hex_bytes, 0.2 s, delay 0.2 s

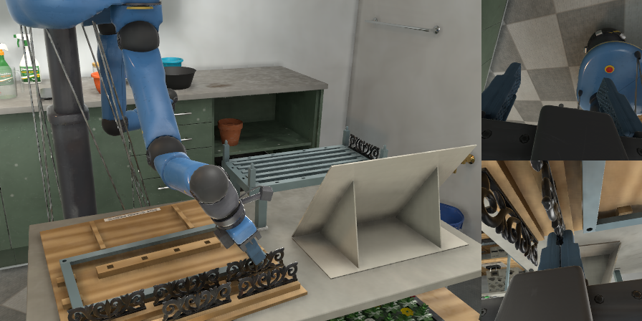R 44 566 868, 44 87 23, -46 0 89, 6. L -358 709 1990, -25 97 5, 67 21 -71, 94. Base. Camera 1492, 1 37 93, 100 -2 0

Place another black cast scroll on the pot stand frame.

7717FE70B800800800FF57D87C96DE800800800000800800800
